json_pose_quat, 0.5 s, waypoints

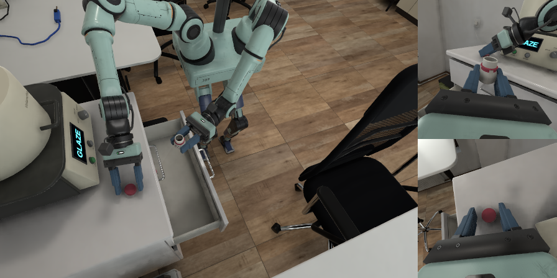R 470 -519 877, 75 -12 -65, -16 -99 0, 50. L 383 -346 883, 43 -90 0, -90 -43 0, 34. Camera 742 -414 1496, -48 23 -85, 36 93 5
{"right": {"position": [0.470, -0.519, 0.877], "rotation": [0.033, 0.905, -0.073, 0.417], "gripper": 0.050}, "left": {"position": [0.383, -0.346, 0.883], "rotation": [0.375, 0.599, -0.378, 0.598], "gripper": 0.034}}

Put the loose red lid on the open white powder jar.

{"right": {"position": [0.471, -0.519, 0.876], "rotation": [0.034, 0.905, -0.074, 0.417], "gripper": 0.000}, "left": {"gripper": 0.024}}
